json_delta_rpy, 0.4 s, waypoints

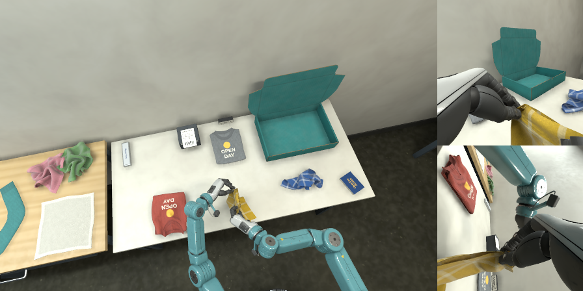R 653 161 175, 73 -2 -69, 42 80 42, 0, tips 15 37 126, 21 50 125, 4 49 126. L 759 160 175, 0 -71 -71, -91 29 -29, 0, tips 14 -38 126, 21 -50 125, 5 -49 126. Base. Camera 441 221 1344, 43 -3 -90, -18 -98 -5

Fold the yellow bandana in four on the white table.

{"right": {"position": {"x": -0.9, "y": 34.1, "z": -33.5}, "rotation": {"roll": 0.5, "pitch": 0.1, "yaw": 0.1}, "grip": 0.01, "thumb": {"thumb_x": 1.5, "thumb_y": 16.5, "thumb_z": -5.0}, "index": {"index_x": -0.7, "index_y": -5.8, "index_z": -2.4}, "middle": {"middle_x": 0.2, "middle_y": -4.0, "middle_z": -2.1}}, "left": {"position": {"x": 0.1, "y": 34.4, "z": -34.3}, "rotation": {"roll": 0.4, "pitch": 0.2, "yaw": 0.1}, "thumb": {"thumb_x": 1.8, "thumb_y": -15.8, "thumb_z": -4.8}, "index": {"index_x": -0.9, "index_y": 8.6, "index_z": -3.5}, "middle": {"middle_x": 0.2, "middle_y": 3.1, "middle_z": -1.5}}, "base": {"forward": 0.2, "left": -0.3, "turn_left": 0.0}}
